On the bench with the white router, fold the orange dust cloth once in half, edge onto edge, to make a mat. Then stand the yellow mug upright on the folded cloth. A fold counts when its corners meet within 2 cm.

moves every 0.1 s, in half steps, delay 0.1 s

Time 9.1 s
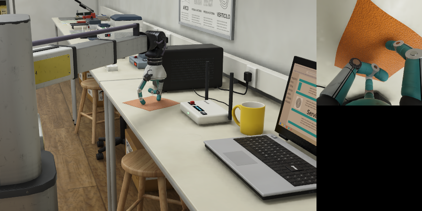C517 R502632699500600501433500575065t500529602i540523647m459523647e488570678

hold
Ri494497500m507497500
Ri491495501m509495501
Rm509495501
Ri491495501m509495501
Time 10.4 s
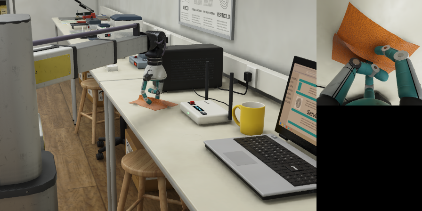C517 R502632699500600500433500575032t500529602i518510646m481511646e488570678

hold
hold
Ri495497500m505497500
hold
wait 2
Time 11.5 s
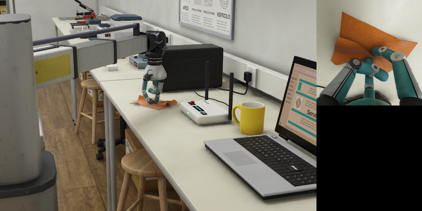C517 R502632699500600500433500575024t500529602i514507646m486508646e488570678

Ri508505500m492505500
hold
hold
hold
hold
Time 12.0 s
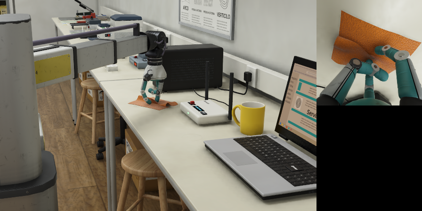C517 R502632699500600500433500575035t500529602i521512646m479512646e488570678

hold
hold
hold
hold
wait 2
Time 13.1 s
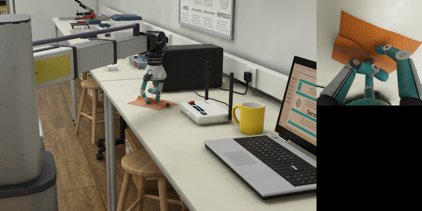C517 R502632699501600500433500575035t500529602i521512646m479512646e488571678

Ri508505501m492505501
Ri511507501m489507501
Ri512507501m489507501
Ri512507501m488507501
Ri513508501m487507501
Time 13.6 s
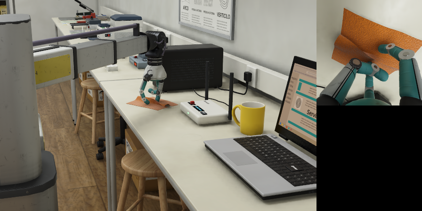C517 R502632699501600500433500575046t500529602i529516646m472516646e488571677

Ri512507501m487507501
Ri510506501m489506501
hold
hold
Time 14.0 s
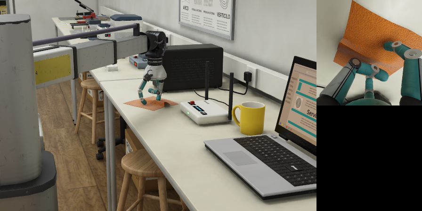C517 R502632699500600500434500575061t500529602i538522646m462521646e488571677

hold
hold
Ri491495501m509495501
hold
Ri491495501
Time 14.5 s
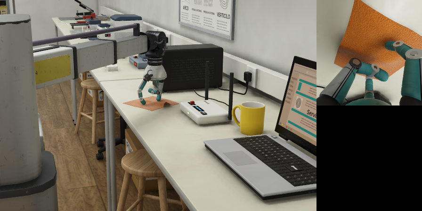C517 R502632699500600501433500575060t500529602i538521646m463521646e488571677

Ri490495501m509495501
Ri490495500m509495500
Ri490495500m510495500
Ri493496500
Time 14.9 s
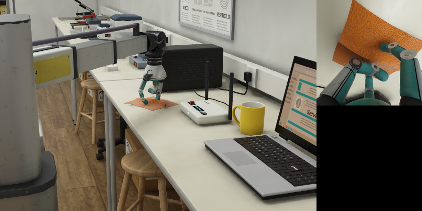C517 R501632699500600501433499575045t500529602i527516646m473515646e488571678

hold
hold
hold
hold
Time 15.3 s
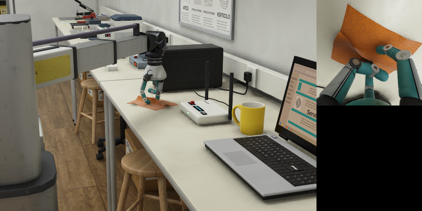C517 R501632699500600501433500575036t500529602i521512646m479512646e488571678

R502500501
R502496501
R500492500
hold
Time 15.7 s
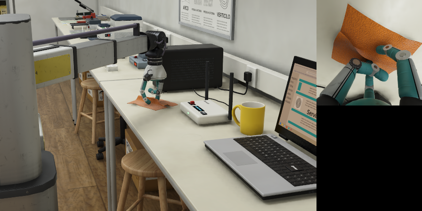C517 R502631699500600500434500575037t500529602i522513646m479513646e488570678

hold
R500500500
hold
hold
Ri493496501m507496501
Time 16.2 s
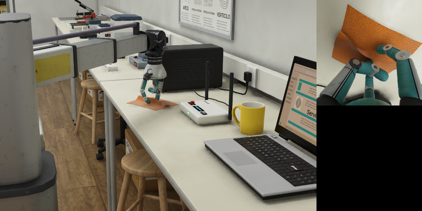C517 R502631699501600500433500575036t500529602i522513647m479513646e488570678

hold
Ri493496501m507496501
Ri491495498m509495498
Ri490494497m510494497
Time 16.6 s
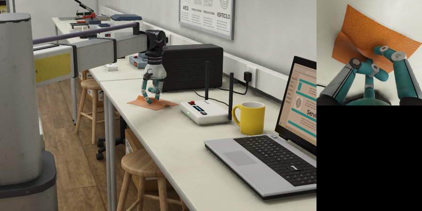C517 R502631699501600500433500575027t500529602i515509648m485509648e488570678

Ri490494496m510494496
Rm507496498
hold
hold
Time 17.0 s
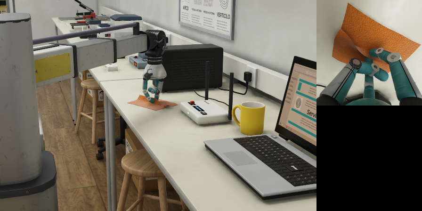C517 R502631699501600500433500575015t500529602i508503645m492503646e488570678

hold
R486500497500506500500t500499498
R472500490500514500500t500499497
R463500489500522500500
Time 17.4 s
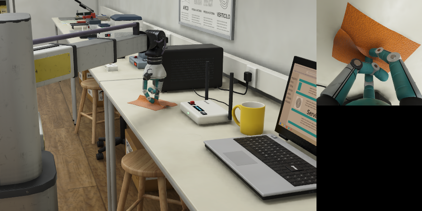C517 R500631699500600500436500576014t500528601i509503646m493503646e485570677

R465500490500528500500
R469500492500532500500
R469500492499532502500t500500501
R469500492499532502500
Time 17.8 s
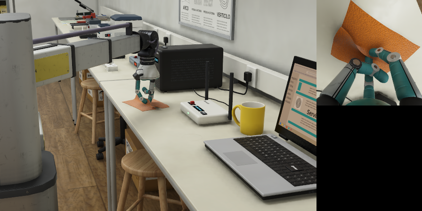C517 R493631697501600500452500588014t500528599i509503646m493503646e479570675

R469500492500532500500t500500502
R465500490500526500500t500501502
R467500491500518500500
R476500495500510500500t500500498
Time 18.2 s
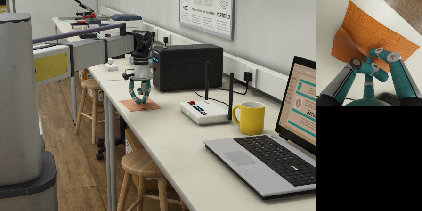C517 R486631695500600500471500596014t500528602i509503646m493503646e473570672

hold
R500500500
hold
R498500499
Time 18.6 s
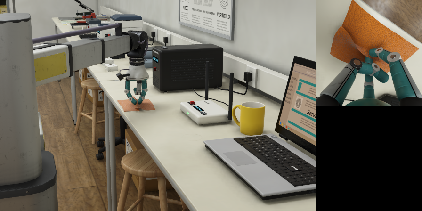C517 R484631694500600500474500597014t500528599i509503646m493503646e472570672

R483500495t500500501
R463500489
R444500483t500500502
R432500481t500500502
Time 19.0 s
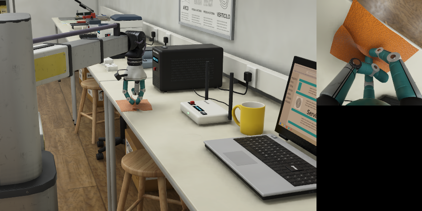C517 R479631693500600500474500597014t500528600i509503646m493503646e466570670

R429500479
R429500479t500500498
R429500479
R429500479
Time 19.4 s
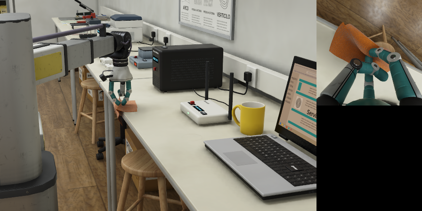C517 R465631689500600500474500597014t500528601i509503646m493503646e453570665

R430500482
R431500483
R441500485t500500501
R454500485
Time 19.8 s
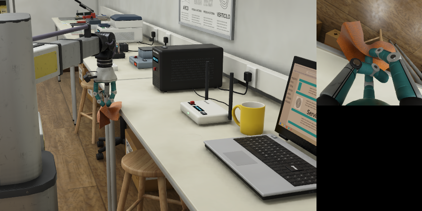C517 R450631685500600500474500596014t500528599i509503646m493503646e440570661

R475500492t500500502
Rt500500502
hold
Rt500500498
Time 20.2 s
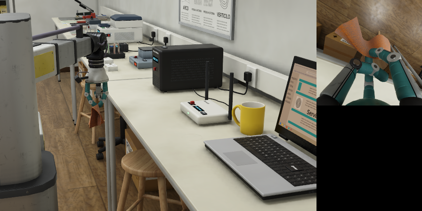C517 R446631684500600500474500597014t500528602i509503646m493503646e438570660

hold
hold
hold
hold
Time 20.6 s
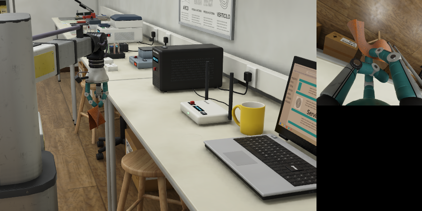C517 R446631684500600500474500596014t500528600i509503646m493503646e438570660

Rt500500501
hold
Rt500500502
Rt500500502
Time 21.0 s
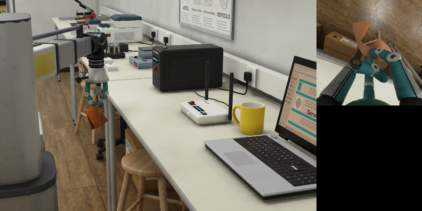C517 R446631684500600500474500596014t500528600i509503646m493503646e438570660

hold
Rt500500498
hold
hold
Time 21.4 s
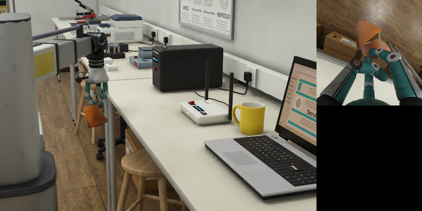C517 R446631684500600500474500596014t500528601i509503646m493503646e438570660

hold
hold
Rt500500501
hold
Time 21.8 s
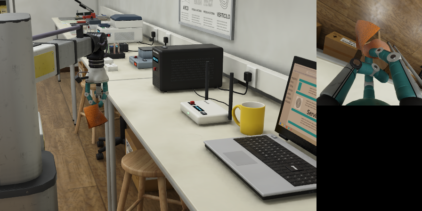C517 R446631684500600500474500596014t500528600i509503646m493503646e438570660

Rt500500502
Rt500500502
hold
Rt500500498
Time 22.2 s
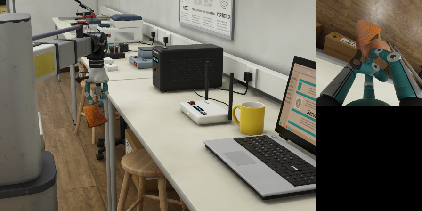C517 R446631684500600500474500596014t500528602i509503646m493503646e438570660

hold
hold
hold
hold
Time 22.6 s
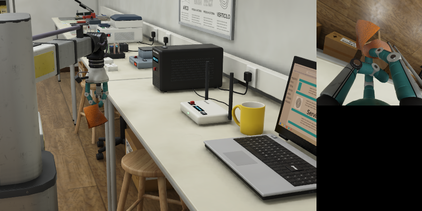C517 R446631684500600500474500596014t500528600i509503646m493503646e438570660

Rt500500501
hold
Rt500500502
Rt500500502
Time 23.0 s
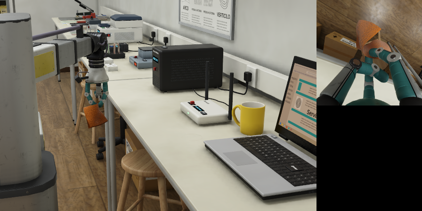C517 R446631684500600500474500596014t500528600i509503646m493503646e438570660

hold
Rt500500498
hold
hold
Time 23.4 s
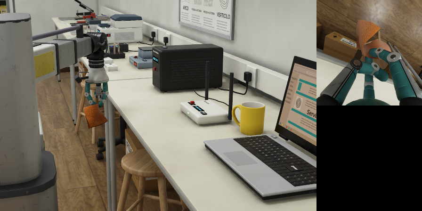C517 R446631684500600500474500596014t500528600i509503646m493503646e438570660

hold
R500500500500490500500
R502500501500480500500t500500501
R504500502500470500500
R506500502500464500500t500500502
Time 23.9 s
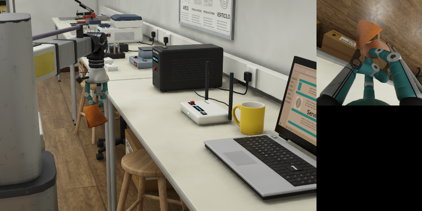C517 R446631684500600500465500594014t500528600i509503646m493503646e438570660

R510500502500462500500t500500502
R512500503500460500500
R514500503500460500500t500500498
R514500503500460500500t500499497
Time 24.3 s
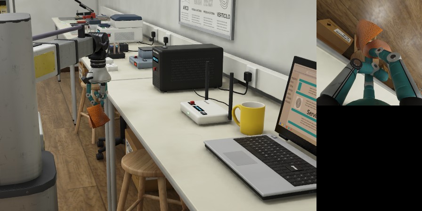C517 R448631684500600500440500580014t500528602i509503646m493503646e440570661

R516500504500460500500
R517500505502460501500
R519500506502460501500
R521500507500462500500t500500501
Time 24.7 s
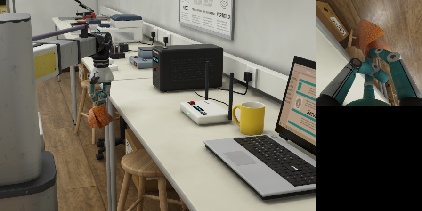C517 R451631685500600501420500560014t500527599i509503646m493503646e443570661

R521500507500466500500
R523500507500474500500t500501502
R526500506500484500500t500501502
R527500507500492500500
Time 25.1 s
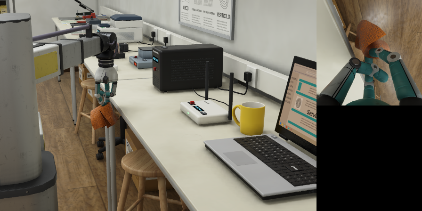C517 R456631687500600500409500541014t500528601i509503646m493503646e447570663

R527500507500498500500t500500498
R527500509500502500500
R527500509500506500500
R526500506500508500500
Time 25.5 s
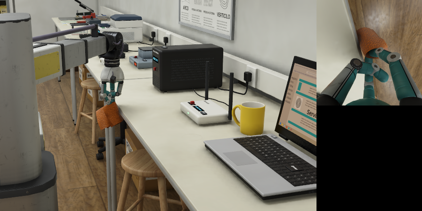C517 R461631688500600500408499540014t500528600i509503646m493503646e453570665

R524500505500508500500
R519500506500506500500t500500501
R511500505500504500500
Rt500500502
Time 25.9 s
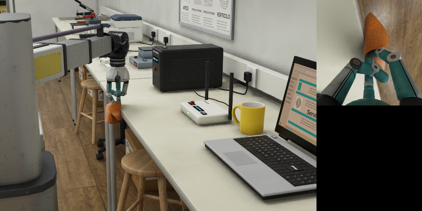C517 R466631689499600500410499545014t500528600i509503646m493503646e456570666

Rt500500502
hold
Rt500500498
hold
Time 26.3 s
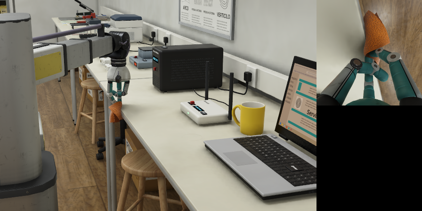C517 R466631689499600500411499545014t500528602i509503646m493503646e456570666

hold
hold
hold
Rt500500501
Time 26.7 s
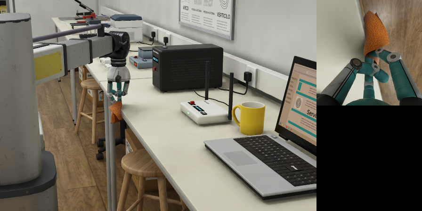C517 R466631689499600500411499545014t500528599i509503646m493503646e456570666

hold
Rt500500502
Rt500500502
hold
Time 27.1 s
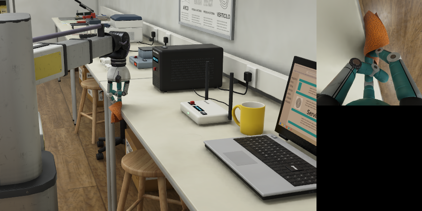C517 R466631689499600500411499545014t500528601i509503646m493503646e456570666

Rt500500498
hold
hold
hold
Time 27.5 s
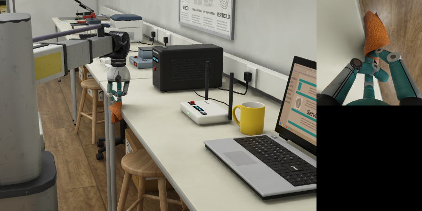C517 R466631689499600500411499545014t500528600i509503646m493503646e456570666

hold
R501500492500488500500t500500501
R503500486500476500500
R508500480500470500500t500500502
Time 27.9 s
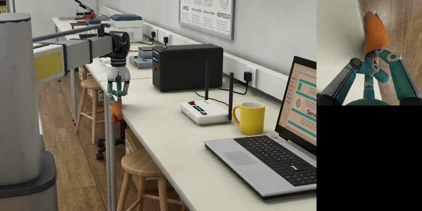C517 R466631689499600500408499540014t500528600i509503646m493503646e456570665

R511500479500468500500t500500502
R515500478500470500500
R518500482500474500500t500500498
R521500487500478500500
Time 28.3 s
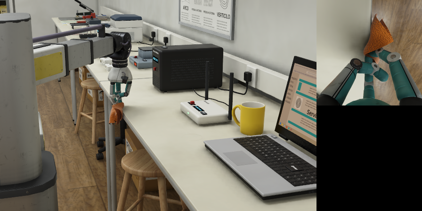C517 R469631684499600500402499520014t500528602i509503646m493503646e459570661

R522500489500480500500
R522500494500484500500i495499498
R521500496500488500500
R517500501t500500501
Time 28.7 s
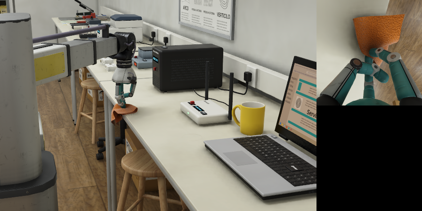C517 R473631682499600500400499506014t500528599i509503646m493503646e463570660

R514500502
R510500502t500500502
Rt500500502
hold
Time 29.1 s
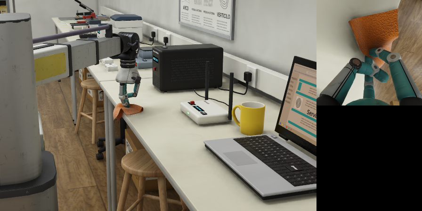C517 R476631682499600500400499505014t500528601i509503646m493503646e464570660

Rt500500498
hold
Rt500499498
hold
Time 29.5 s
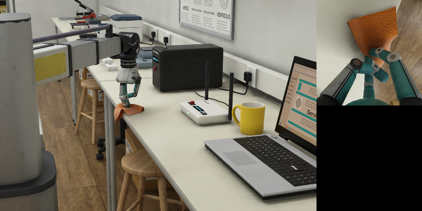C517 R476631682499600500400499505014t500528600i509503646m493503646e464570660

hold
Rt500500501
hold
Rt500501502
Rt500501502
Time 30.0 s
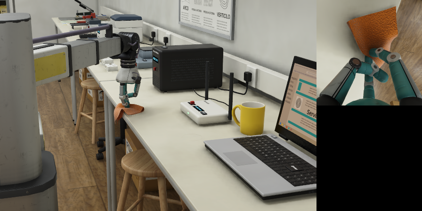C517 R476631682499600500400499505014t500528600i509503646m493503646e464570660

R502500501500508500500
R508500501500518500500t500500498
R512500503500528500500
R516500504500536500500t500499498
